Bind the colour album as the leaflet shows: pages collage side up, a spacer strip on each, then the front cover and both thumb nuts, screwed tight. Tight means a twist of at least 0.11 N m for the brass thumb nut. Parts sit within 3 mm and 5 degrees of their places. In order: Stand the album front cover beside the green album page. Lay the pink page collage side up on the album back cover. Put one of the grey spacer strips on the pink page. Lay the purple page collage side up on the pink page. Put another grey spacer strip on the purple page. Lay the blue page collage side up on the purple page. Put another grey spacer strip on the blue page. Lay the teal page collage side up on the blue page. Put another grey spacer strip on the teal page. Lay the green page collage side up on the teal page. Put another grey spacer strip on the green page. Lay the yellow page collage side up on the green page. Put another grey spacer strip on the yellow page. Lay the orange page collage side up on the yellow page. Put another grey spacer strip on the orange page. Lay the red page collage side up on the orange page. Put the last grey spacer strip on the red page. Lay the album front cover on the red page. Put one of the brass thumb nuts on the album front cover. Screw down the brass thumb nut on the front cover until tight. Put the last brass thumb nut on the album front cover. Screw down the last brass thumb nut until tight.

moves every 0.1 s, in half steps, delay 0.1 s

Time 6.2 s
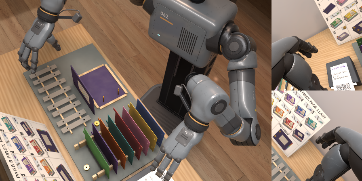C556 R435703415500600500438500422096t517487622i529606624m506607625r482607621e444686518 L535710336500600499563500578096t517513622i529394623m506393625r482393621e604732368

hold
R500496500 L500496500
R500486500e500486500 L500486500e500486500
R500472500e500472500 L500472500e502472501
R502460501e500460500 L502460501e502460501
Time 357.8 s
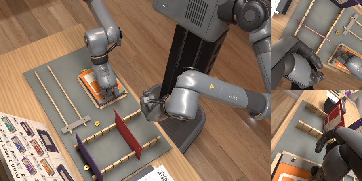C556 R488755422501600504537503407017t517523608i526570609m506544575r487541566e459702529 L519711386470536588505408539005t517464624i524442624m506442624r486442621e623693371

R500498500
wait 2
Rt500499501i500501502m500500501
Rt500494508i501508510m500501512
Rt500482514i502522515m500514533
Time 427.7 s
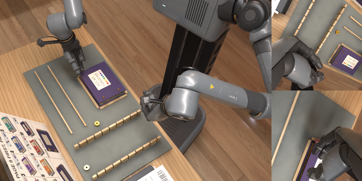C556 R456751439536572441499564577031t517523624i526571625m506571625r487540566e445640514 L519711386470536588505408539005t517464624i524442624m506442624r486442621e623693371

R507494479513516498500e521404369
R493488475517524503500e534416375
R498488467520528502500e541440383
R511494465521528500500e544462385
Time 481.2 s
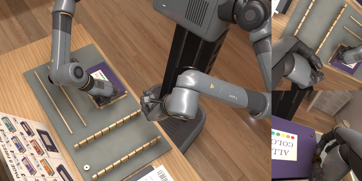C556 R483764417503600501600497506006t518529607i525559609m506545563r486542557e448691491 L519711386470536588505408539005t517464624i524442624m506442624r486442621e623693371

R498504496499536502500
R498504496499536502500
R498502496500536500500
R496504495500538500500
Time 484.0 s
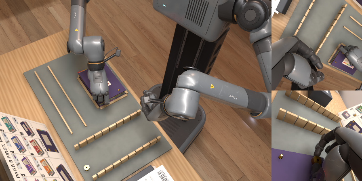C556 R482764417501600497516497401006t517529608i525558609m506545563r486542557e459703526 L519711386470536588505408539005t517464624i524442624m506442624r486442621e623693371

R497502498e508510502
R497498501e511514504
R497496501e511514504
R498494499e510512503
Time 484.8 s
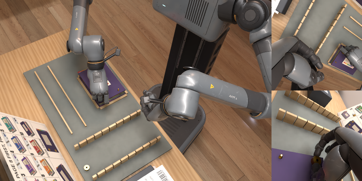C556 R481763417501600497516497401006t517529608i525558609m506545563r486542557e462706527 L519711386470536588505408539005t517464624i524442624m506442624r486442621e623693371

hold
hold
R498496499e507510499
Re512514502
R500494500e512514502
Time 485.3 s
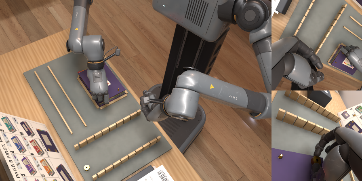C556 R481763417501600497516497401006t517529608i525558609m506545563r486542557e464708528 L519711386470536588505408539005t517464624i524442624m506442624r486442621e623693371

Re511510501
hold
hold
hold
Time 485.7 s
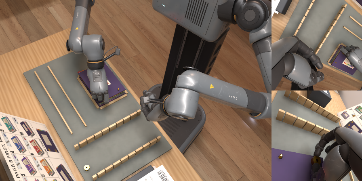C556 R481763417501600497516497401006t517529608i525558609m506545563r486542557e465709528 L519711386470536588505408539005t517464624i524442624m506442624r486442621e623693371

Re507508499
R498500499
R498502499e514514499
R498504499e518518501
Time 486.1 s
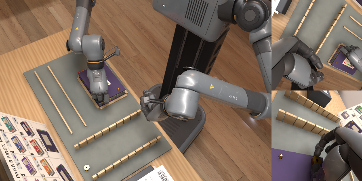C556 R481763417501600497516497401006t517529608i525558609m506545563r486542557e467711528 L519711386470536588505408539005t517464624i524442624m506442624r486442621e623693371

R500506500e518518501
Re514514499
R498502499
hold
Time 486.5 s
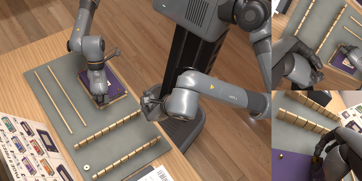C556 R481764417501600497516497401006t517529608i525558609m506545563r486542557e470714529 L519711386470536588505408539005t517464624i524442624m506442624r486442621e623693371

hold
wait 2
Rt501505498i500495498
Rt500502499i500498499e507506499
Rt500499500i500501500
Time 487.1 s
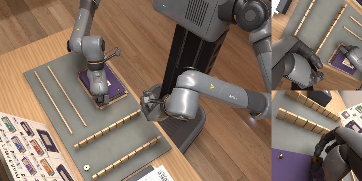C556 R481764417501600497516497401006t517529608i525558609m506545563r486542557e471715528 L519711386470536588505408539005t517464624i524442624m506442624r486442621e623693371

Rt500498500e509508500
Rt500498500i500502500
Rt500497500i500503500
Rt500495500i501507500m500500502r500499502
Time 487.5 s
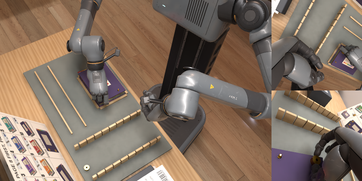C556 R481764416501600497516497401010t517527608i525560609m506545563r486542557e472716528 L519711386470536588505408539005t517464624i524442624m506442624r486442621e623693371

Rt500494500i501510500m500499505r500499505
R502500501t500498500i501507500m500498507r500498506
Rm500499507r500499506
Rm500500506r500499505
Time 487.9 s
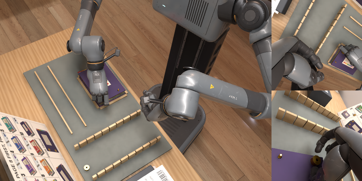C556 R481764417501600497516497401018t517521608i526570609m506543570r487540562e472716528 L519711386470536588505408539005t517464624i524442624m506442624r486442621e623693371

R500500500500498500500e505504498
R500500500500494500500r500500502e508508498
R500500500500484500500m500500501
R501500498500476500500
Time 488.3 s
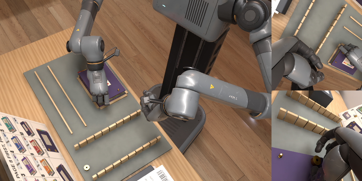C556 R481764417501600497521497402018t517522608i526570609m506544574r487540566e472716528 L519711386470536588505408539005t517464624i524442624m506442624r486442621e623693371

R501502498500470500500
R503500499500466500500
R503500499500464500500
R501500498500464500500e476486477
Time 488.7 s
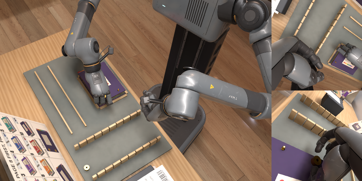C556 R482764416501600497545497411018t517522608i526570609m506544575r487540567e469715524 L519711386470536588505408539005t517464624i524442624m506442624r486442621e623693371

R500500500500466500500e476486477
R500500500500466500500
R503500499501466498500
R503498499501464498500
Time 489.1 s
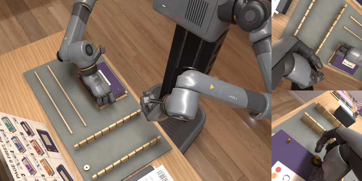C556 R482764416502600498566497425018t517522608i526570609m506544575r487540567e465713519 L519711386470536588505408539005t517464624i524442624m506442624r486442621e623693371

R503500499500464500500
R503502499500466500500
R500500500500466500500
R500500500500466500500
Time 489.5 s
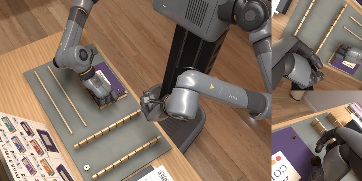C556 R482764416502600498584497445018t517522608i526570609m506544575r487540567e462712513 L519711386470536588505408539005t517464624i524442624m506442624r486442621e623693371

R503500499500466500500
R503500499500466500500
R502500501502464501500
R502498501502464501500
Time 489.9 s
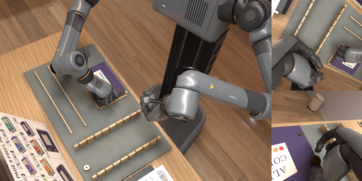C556 R482764416503600499595497469018t517522608i526570609m506544575r487540567e461711506 L519711386470536588505408539005t517464624i524442624m506442624r486442621e623693371

R502500501500466500500
R501500503500466500500
R502500501500466500500
R503500499500466500500
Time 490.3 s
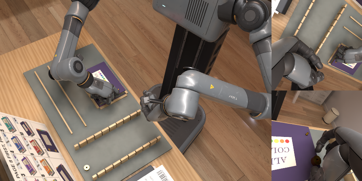C556 R482764416503600499600497492018t517522608i526570609m506544575r487540567e460710501 L519711386470536588505408539005t517464624i524442624m506442624r486442621e623693371

R502500501500466500500
R502500501502464501500
R500500500502464501500
R500500500500466500500
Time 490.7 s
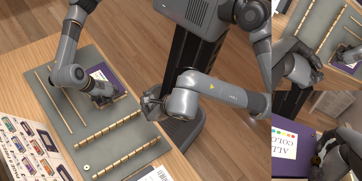C556 R483764417503600500598497519018t517522608i526570609m506544575r487540567e459708493 L519711386470536588505408539005t517464624i524442624m506442624r486442621e623693371

R502498501500466500500
R502498501500466500500
R502500501500466500500
R501500503502466501500
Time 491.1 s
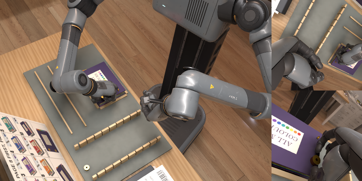C556 R483764417503600501590497543018t517522608i526570609m506544575r487540567e458706487 L519711386470536588505408539005t517464624i524442624m506442624r486442621e623693371

R501498503502464501500
R502498501500464500500
R502500501500466500500e494478474
R501500503500466500500e491470472
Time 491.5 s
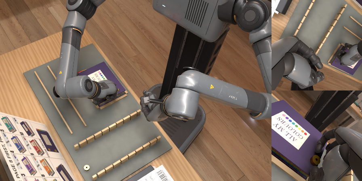C556 R483764417502600502573497568018t517522608i526570609m506544575r487540567e458702479 L519711386470536588505408539005t517464624i524442624m506442624r486442621e623693371

R499500502500466500500e491468472
R499500502500466500500e493470471
R499500502500466500500e493470471
R499498502500464500500e495470472
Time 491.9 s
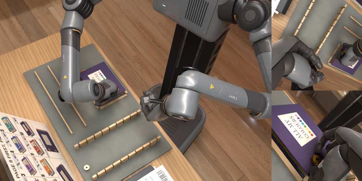C556 R483764417502600502556497583018t517522608i526570609m506544575r487540567e457697475 L519711386470536588505408539005t517464624i524442624m506442624r486442621e623693371

R499498502500464500500e495470472
R501498503500466500500e497470473
R499500502500466500500e499476477
R499500502500466500500e501476478
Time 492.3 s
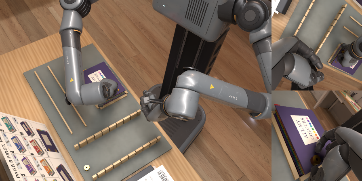C556 R483764418501600503529497596018t517522608i526570609m506544575r487540567e456689468 L519711386470536588505408539005t517464624i524442624m506442624r486442621e623693371

R501500503500466500500e501474478
R502498501500464500500
R500498500500464500500
R500500500500466500500e501480482
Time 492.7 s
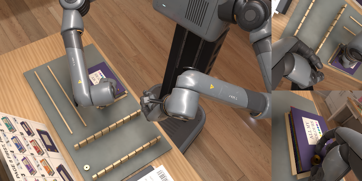C556 R483764418500600503503497600018t517522608i526570609m506544575r487540567e456685464 L519711386470536588505408539005t517464624i524442624m506442624r486442621e623693371

R500500500500474500500e501476482
R500500500500482500500e501482487
R502500501500490500500e501490494
hold
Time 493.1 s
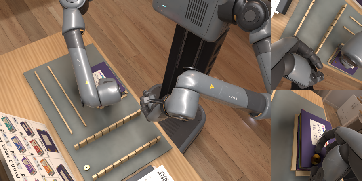C556 R483764418500600503488497599018t517522608i526570609m506544575r487540567e456681461 L519711386470536588505408539005t517464624i524442624m506442624r486442621e623693371

hold
hold
Rt500503500i500497500
Rt500505500i500495500
Ri500495500
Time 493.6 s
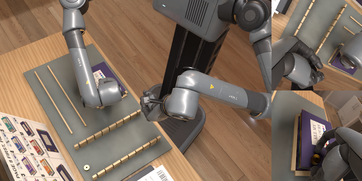C556 R483764418500600503488497599016t517524608i526568609m506544575r487540567e456681461 L519711386470536588505408539005t517464624i524442624m506442624r486442621e623693371

Ri500494500
Rt500502500i500494500
Ri500494499
Rt500503499i500494499
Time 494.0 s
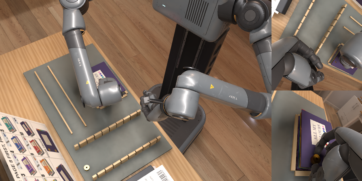C556 R483764418500600503488497599008t517528608i525561610m506544575r487540567e456681461 L519711386470536588505408539005t517464624i524442624m506442624r486442621e623693371

Rt500503499i500500499
Rt500499499i500499499
Rt501502499i500496498m500500499r500500499
Rt501504498i500493497m500500497r500500497
Rt500506498i499492497
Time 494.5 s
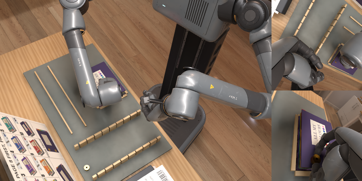C556 R483764418500600503488497599006t518529607i525560609m506544574r487540566e456681461 L519711386470536588505408539005t517464624i524442624m506442624r486442621e623693371

Rm500500497r500500497
Rt501506498m500500497r500500497
Rm500500497r500500497
Ri499492496m500500497r500500497
